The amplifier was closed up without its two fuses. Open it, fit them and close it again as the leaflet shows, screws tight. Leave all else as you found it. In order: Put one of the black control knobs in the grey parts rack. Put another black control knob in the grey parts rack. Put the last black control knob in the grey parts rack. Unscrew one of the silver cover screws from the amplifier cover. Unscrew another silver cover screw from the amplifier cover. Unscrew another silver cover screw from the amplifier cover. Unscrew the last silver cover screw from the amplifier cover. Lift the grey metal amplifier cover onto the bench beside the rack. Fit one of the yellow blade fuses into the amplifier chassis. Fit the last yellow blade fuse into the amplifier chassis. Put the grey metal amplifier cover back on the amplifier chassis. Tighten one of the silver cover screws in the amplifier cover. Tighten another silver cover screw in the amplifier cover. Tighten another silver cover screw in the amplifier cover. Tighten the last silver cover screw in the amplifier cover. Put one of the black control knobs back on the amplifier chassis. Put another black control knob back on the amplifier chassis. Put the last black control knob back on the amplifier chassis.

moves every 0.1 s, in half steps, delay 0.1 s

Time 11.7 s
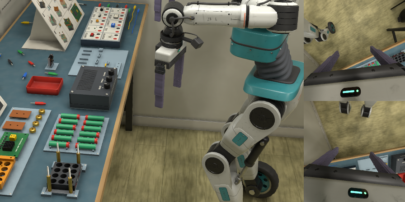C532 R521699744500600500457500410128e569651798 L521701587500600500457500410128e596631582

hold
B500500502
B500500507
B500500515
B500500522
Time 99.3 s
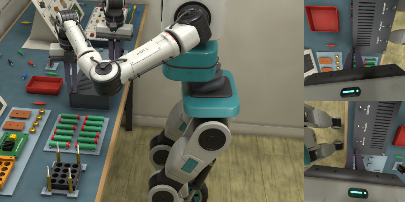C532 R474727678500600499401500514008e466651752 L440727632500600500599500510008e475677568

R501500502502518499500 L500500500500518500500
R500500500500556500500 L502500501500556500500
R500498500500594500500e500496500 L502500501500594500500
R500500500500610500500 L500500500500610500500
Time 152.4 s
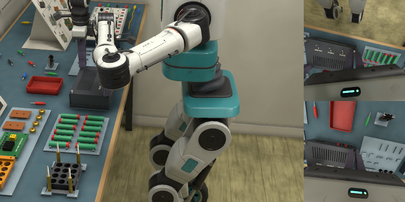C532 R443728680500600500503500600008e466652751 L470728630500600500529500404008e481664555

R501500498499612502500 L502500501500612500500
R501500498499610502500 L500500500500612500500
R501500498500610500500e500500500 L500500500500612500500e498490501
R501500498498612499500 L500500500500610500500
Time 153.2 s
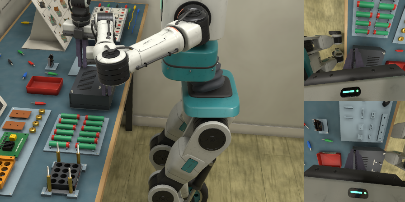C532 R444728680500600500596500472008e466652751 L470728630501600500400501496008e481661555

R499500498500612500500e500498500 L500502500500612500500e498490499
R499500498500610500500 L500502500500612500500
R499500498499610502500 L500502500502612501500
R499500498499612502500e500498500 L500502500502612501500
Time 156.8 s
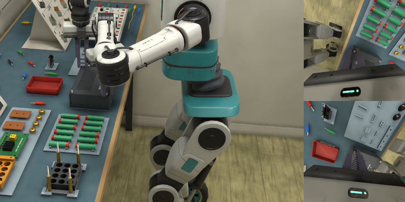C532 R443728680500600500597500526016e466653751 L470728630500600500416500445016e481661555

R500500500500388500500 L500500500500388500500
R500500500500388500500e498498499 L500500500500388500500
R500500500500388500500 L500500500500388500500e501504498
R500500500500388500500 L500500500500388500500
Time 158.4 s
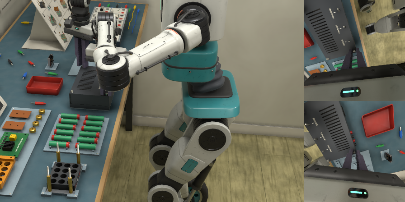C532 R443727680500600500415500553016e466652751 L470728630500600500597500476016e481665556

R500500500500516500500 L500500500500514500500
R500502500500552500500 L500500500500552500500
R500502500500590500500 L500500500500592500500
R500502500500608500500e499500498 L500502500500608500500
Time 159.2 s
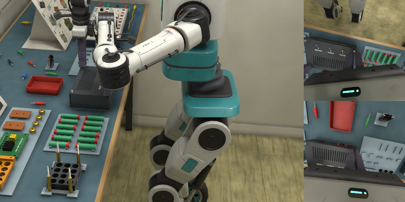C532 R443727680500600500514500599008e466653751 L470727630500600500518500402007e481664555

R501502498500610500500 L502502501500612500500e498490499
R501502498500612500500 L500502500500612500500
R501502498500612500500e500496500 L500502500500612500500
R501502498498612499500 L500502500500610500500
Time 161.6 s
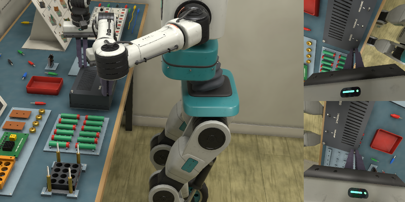C532 R443728680500600500400500491008e466653751 L470728630499600500591501541007e480657556

R498502501500504500509 L500502500501504498509
R498502501500496500500 L500502500500498500500
R498502499500482500500e499496502 L500502500500482500500
R500500500500444500500 L500500500500444500500e501500498
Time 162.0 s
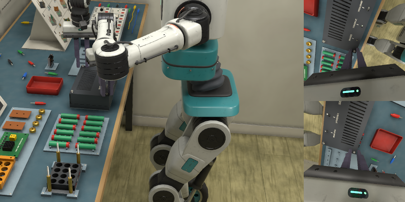C532 R443728680500600500401500489019e466653751 L470728630500600500591500541016e480657555

R502500501500406500500 L500500500500406500500
R500500500498392499500 L500500500500390500500
R500500500500388500500e501498502 L500500500500388500500e500502500
R500500500500388500500 L500500500500388500500
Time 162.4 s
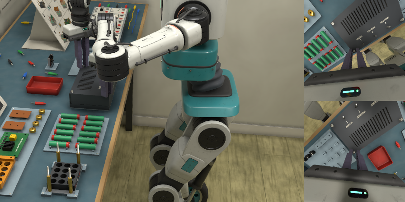C532 R443728680500600500424500436017e466653751 L470728630500600500552500585016e480658555

R501500498500388500500 L500500500500388500500
R500500500500388500500e502498501 L500500500500388500500
R499500502500388500500 L498500499500388500500
R500500500500388500500 L500500500498388499500
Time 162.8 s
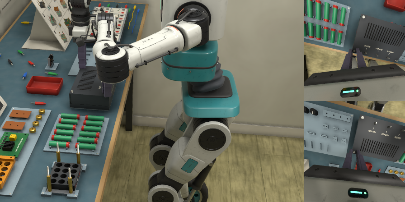C532 R443728680500600500510500401017e466653751 L470728630500600500459500591016e481659555

R500500500500388500500e499496498 L500500500498388499500e497502503
R500500500500388500500 L499500502500388500500
R500500500500388500500 L500500500500388500500
R500500500500388500500e501500498 L500500500500388500500
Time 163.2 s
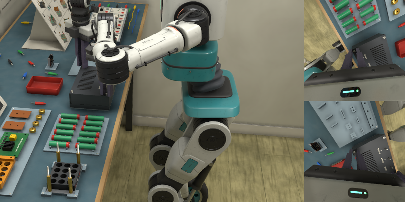C532 R443728680500600500582500443017e466652751 L470728630500600500404500528016e481660555

R500500500500388500500 L500500500500388500500
R500500500499388502500 L500500500500388500500
R500500500499388502500e500496500 L500500500500388500500e500502500
R500500500500388500500 L500500500500388500500
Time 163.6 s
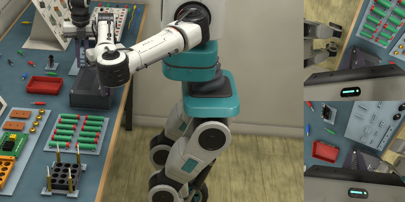C532 R443728680500600500599500515017e466653751 L470728630500600500411500455016e481662555

R500500500500388500500 L500500500500388500500
R500500500500388500500 L500500500501388498500
R500500500500388500500e499498498 L500500500501388498500
R500502500500388500500 L500502500500388500500
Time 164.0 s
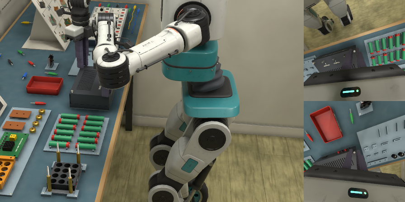C532 R443728680500600500543500590017e466653751 L470728630500600500487500401016e481663555

R500500500499388502500 L500502500500388500500
R500500500500388500500e500496500 L502500501500390500500e501504498
R500500500500388500500 L500498500500388500500
R500500500500388500500 L500500500500388500500
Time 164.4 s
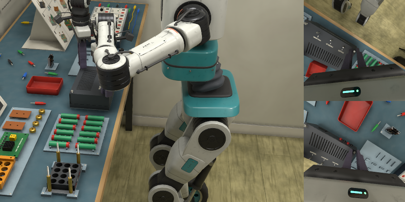C532 R443728680500600500470500595017e466652751 L470728630500600500558500419016e481665555

R500500500500396500500 L500500500500396500500
R500500500500436500500e499498502 L500500500500436500500
L500500500500478500500
R500500500500498500500
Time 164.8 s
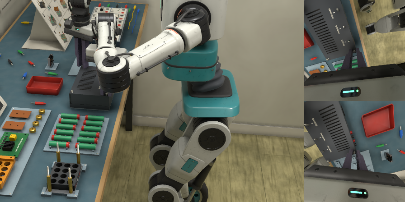C532 R443728680500600500414500552017e466653751 L470728630500600500597500477016e482667556

hold
R500500500500502500484 L500500500500502500484
R500500500500504500500 L500500500500504500500
R500500500500506500500 L500500500500506500500
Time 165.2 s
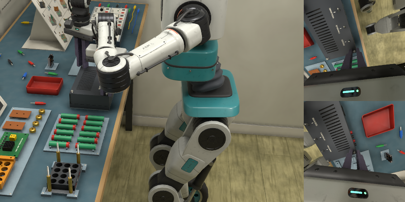C532 R443728680500600500415500553017e466652751 L470728630500600500597500477016e482667556

R500500500500506500500 L500500500500506500500
R500500500500514500500 L500500500500514500500
R500500500500552500500 L500500500500552500500e499490498
R500500500500590500500e500496500 L500500500500592500500
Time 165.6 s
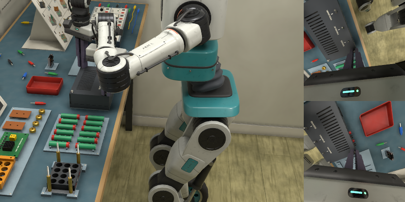C532 R443728680500600500422500562008e466653751 L470728630500600500594500465008e482667556

R500500500500608500500 L500500500500608500500
R500500500500612500500 L500500500500610500500
R500500500500612500500e500498500 L500500500500612500500
R500500500500610500500 L500500500500612500500
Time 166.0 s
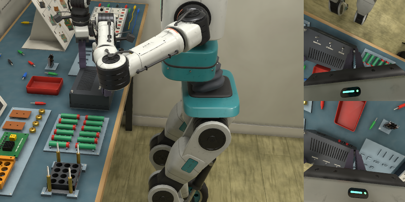C532 R443728680500600500493500600008e466653751 L470728630500600500539500408008e481665555

R500500500500610500500 L500500500500612500500
R501500498500612500500e500498500 L500500500500612500500e498486499
R501500498500612500500 L500500500500610500500
R501500498500612500500 L500502500500610500500
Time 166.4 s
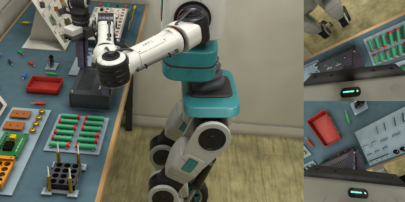C532 R443728680500600500571500571008e466652751 L470728630500600500455500411008e481663555

R501500498500612500500 L500502500500612500500
R501500498500610500500e500498500 L500502500500612500500
R501500498500610500500 L500502500500612500500
R499500498500612500500 L501502498500612500500
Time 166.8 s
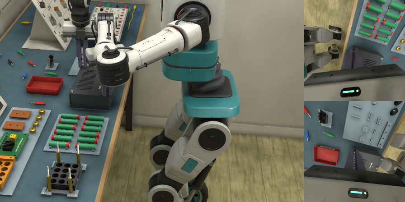C532 R443728680500600500600500504008e466653751 L470728630500600500406500465008e481661555

R499500498500612500500e501498498 L501502498500612500500
R499502498499612502500 L501502498500612500500e498486501
R499502498499612502500 L500502500500610500500
R499502498500612500500e500498500 L500502500500610500500
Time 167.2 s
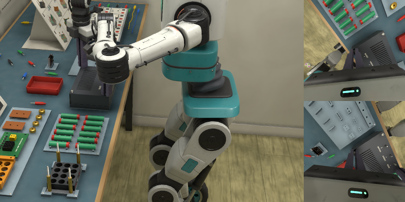C532 R444728680500600500560500420008e466652751 L470728630500600500418500558008e481660555

R498502499498612499500 L500502500500612500500
R498502499500610500500 L500502500500612500500
R498502499500610500500 L500502500500612500500
R498502499500612500500e501498502 L500502500500612500500
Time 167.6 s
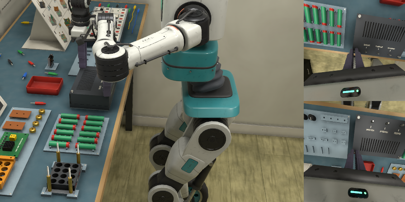C532 R444728680500600500479500402008e466653751 L470728630500600500490500599008e480658556

R498502499499612502500 L500502500500612500500
R498502499499612502500 L500502500500612500500
R498502499500612500500e501496498 L500502500500612500500
R498502499500604500500 L500502500501604498500
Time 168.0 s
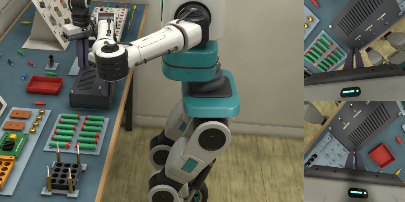C532 R444728680500600500417500444008e466653751 L470728630500600500561501579008e480658556

R498502501500564500500 L500502500501562498500
L500502500500520500500
hold
hold
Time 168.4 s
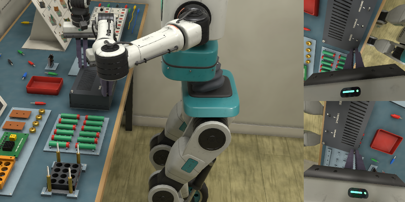C532 R443728680500600500400500490008e466652751 L470728630500600500591500540008e480657556

R499502502500504500514 L500502500500502500515
R499502502499504502508 L500502500500504500508
R500502500500496500500 L500502500500498500500
R500502500502482501500 L500502500500482500500
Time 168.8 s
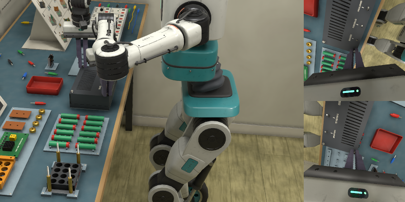C532 R443728680500600500400500492010e466652751 L470728630500600500592500539014e480657555

R500500500500444500500 L500500500500444500500e501498498
R500500500500406500500 L498500499500406500500
R500500500500392500500 L498500499500390500500
R501500498500388500500 L500500500500388500500e501504498
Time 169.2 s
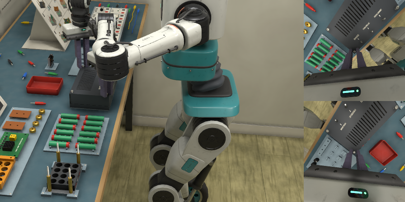C532 R443728680500600500417500444016e466652751 L470728630500600500561500579016e480657555

R500500500500388500500e499498502 L500500500500388500500
R499500502500388500500 L500500500500388500500
R500500500500388500500 L500500500500388500500
R500500500500388500500e498498499 L500500500500388500500
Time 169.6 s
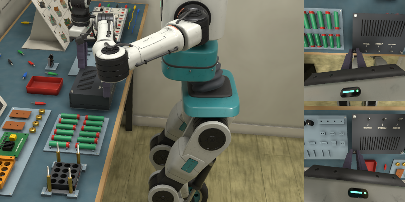C532 R443728680500600500489500401016e466653751 L470728630500600500480500598016e481659555

R500500500500388500500 L500502500500388500500
R500500500500388500500 L500500500498388499500e498502501
R500502500500388500500e501494498 L500500500498388499500
R498500499500388500500 L500500500500388500500
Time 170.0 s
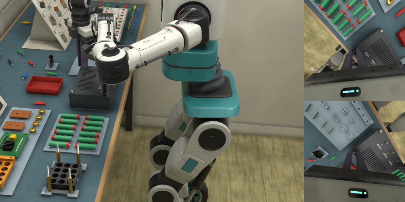C532 R443728680500600500568500427016e466653751 L470728630500600500412500548016e481660555

R498500499500388500500 L500500500500388500500
R500500500500388500500 L500500500500388500500
R500500500499388502500e499500502 L500500500500388500500
R500500500499388502500 L500500500500388500500
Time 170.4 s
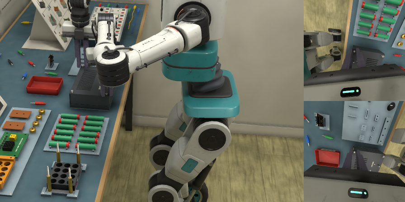C532 R443728680500600500600500504016e466653751 L470728630500600500406500465016e481662555

R500500500500388500500 L500502500500388500500e500502500
R500500500500388500500e499498498 L500502500500388500500
R500500500500388500500 L500500500500388500500
R500500500500388500500 L499500502500388500500
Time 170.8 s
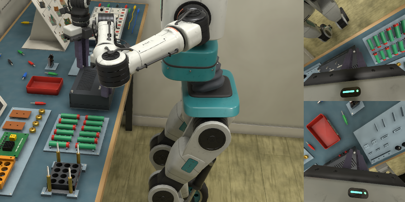C532 R443728680500600500570500572016e466653751 L470728630500600500456500410016e481662555

R500502500500388500500e498498499 L500500500500388500500
R500500500500388500500 L500500500500388500500
R502500501500388500500 L500500500500388500500
R500500500500388500500e499498502 L500500500502388501500e502504499
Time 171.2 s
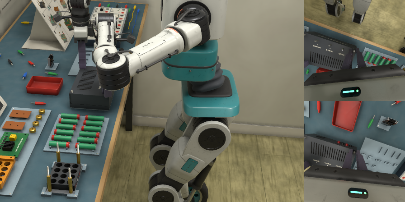C532 R443728680500600500491500600016e466652751 L470728630500600500540500408016e481665556

R500500500500388500500 L500500500500388500500
R500500500500396500500 L500500500500396500500
R500500500498436499500 L500500500500436500500
hold
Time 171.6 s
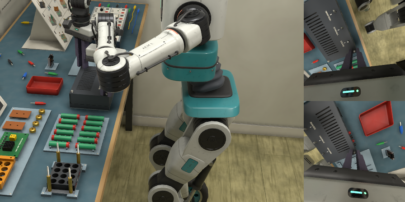C532 R443728680500600500416500555016e466653751 L470728630500600500596500474016e481666556

R500500500500498500500
L500500500500500500500
hold
hold
R500500500500504500484 L499500502500504500484
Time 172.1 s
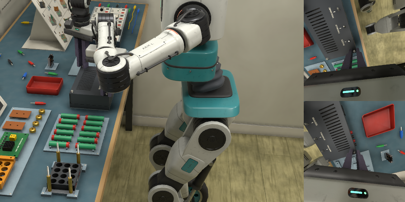C532 R443728680500600500415500552016e466653751 L470728630500600500597500478016e481667556

R500498500500506500500 L501500502500506500500
R500498500500506500500 L502500501500506500500
R500500500500514500500 L500500500500514500500
R500500500500552500500e500494500 L500500500500552500500
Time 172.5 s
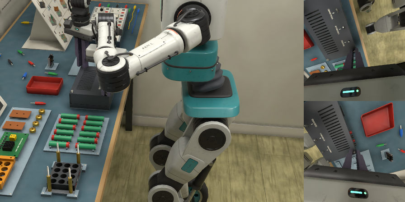C532 R443728680500600500416500555009e466653751 L470728630500600500597500474008e481667556

R500500500500592500500 L500500500500592500500
R500500500500608500500 L500500500500608500500
R500502500500610500500e500498500 L500500500500610500500e499486496
R500502500500610500500 L500500500500612500500
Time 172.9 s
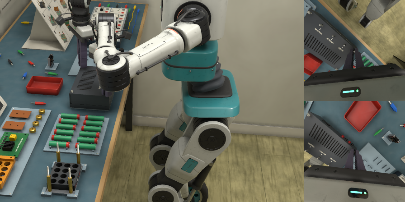C532 R443728680500600500461500592008e466653751 L470728630500600500566500425008e481666556

R500502500500612500500 L500500500500612500500
R500502500500612500500e500498500 L500500500500612500500
R500502500500612500500 L500500500500612500500
R501502498500612500500 L500500500500612500500
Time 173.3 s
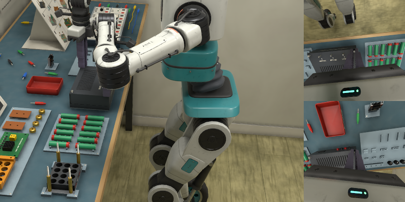C532 R443728680500600500544500590008e466652751 L470728630500600500486500401008e481663555

R501502498500612500500 L500500500500610500500
R501502498500610500500e499498498 L500500500500610500500e497486503
R501502498500610500500 L499500502500612500500
R501502498500612500500 L499500502500612500500
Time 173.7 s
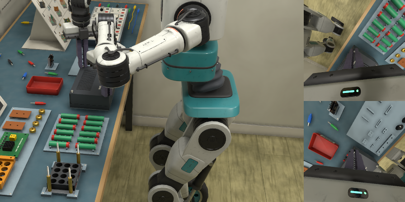C532 R443728680500600500597500525008e466652751 L470728630500600500416500446008e481662555

R499502498498612499500e500500500 L499500502500612500500
R499502498498612499500 L499500502500612500500
R499502498500612500500 L499500502500612500500
R499502498500610500500e500500500 L502500501500612500500
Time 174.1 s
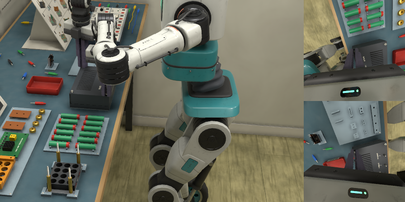C532 R443728680500600500582500443008e466652751 L470728630500600500404500529008e481660555

R498502499498610501500 L502500501500612500500
R498502499499612502500 L502500501501612498500
R498502499500612500500e498500499 L502500501501612498500e501492498
R498502499500612500500 L502500501500612500500
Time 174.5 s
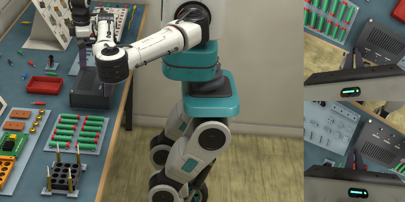C532 R444728680500600500521500402008e466653751 L470728630500600500450500586008e480660556

R498502499499612502500e499500502 L502500501500612500500
R498502499499612502500 L502500501501612498500
R498502499500612500500e497500503 L502500501500612500500e498490501
R498502499500612500500 L502502501500612500500
